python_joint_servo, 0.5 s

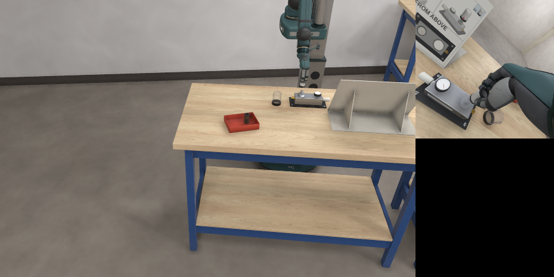R joints -87 44 100 0 2, 78 617 1009, -2 0 -100, 8 100 0, 20, tips 15 28 125, 22 63 126, 5 64 125. Torso joints 775. Base. Camera 494 2543 1960, 5 -82 -58, -100 -5 -1
arm.servo_j([-1.516, 0.759, 1.740, -0.003, 0.033])
arm.gripper.move(0.020)
arm.move_thumb(0.015, 0.028, 0.125)
arm.move_index(0.022, 0.063, 0.126)
arm.move_middle(0.005, 0.064, 0.125)
torso.move(0.775)
base.move(0.000, 0.000, 0.000)

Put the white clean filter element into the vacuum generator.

arm.servo_j([-1.511, 0.800, 1.736, -0.046, 0.037])
arm.gripper.move(0.006)
arm.move_thumb(0.018, 0.042, 0.121)
arm.move_index(0.020, 0.052, 0.122)
arm.move_middle(0.005, 0.060, 0.124)
